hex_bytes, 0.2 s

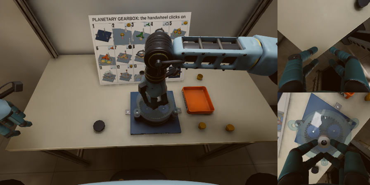R 48 429 257, 1 100 -1, 52 -1 -86, 26, tips 19 -20 130, 19 22 131, -19 6 126, -19 -6 126. L -374 403 158, 0 100 0, 77 0 -64, 28, tips 19 22 131, 19 -23 131, -19 -22 131, -19 21 131. Base. Head -1 56. Camera 537, 0 83 56, 100 0 0

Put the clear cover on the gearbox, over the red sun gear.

8097F57F48097F97FFE56800800800800800800800800800800800800800800800800800800BF3800800800800800800800800800800800800800800800800800
